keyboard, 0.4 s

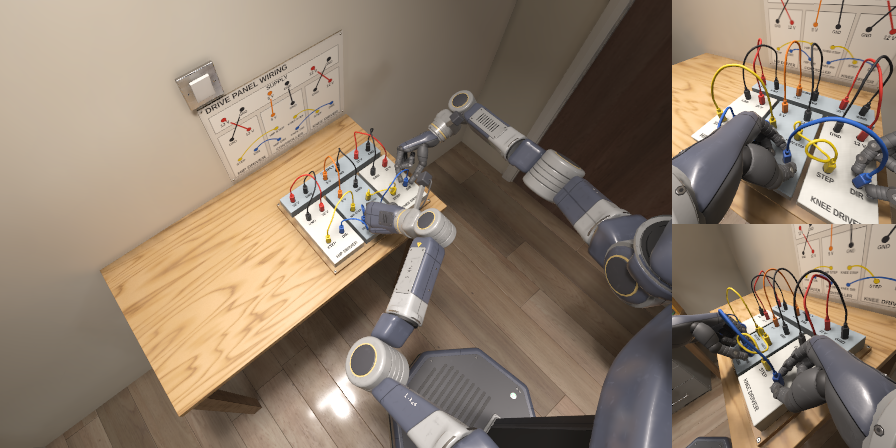R 165 897 595, -17 62 -76, -98 -2 20, 4, tips 18 35 123, 16 62 125, 7 45 63, -10 43 56, -22 42 51. L 90 894 503, 9 82 57, 99 -2 -12, 8, tips 15 -31 124, 16 -63 126, 6 -43 73, -10 -40 65, -21 -39 59. Base. Camera 957, -3 89 45, 100 3 0

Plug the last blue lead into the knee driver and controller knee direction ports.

R> r1 z4 thumb -2 -4 1 index -1 0 1 middle 0 -1 7 ring 0 -2 6 little 1 -3 6 L> r3 s2 thumb 0 -1 0 middle 0 0 3 ring 0 0 1
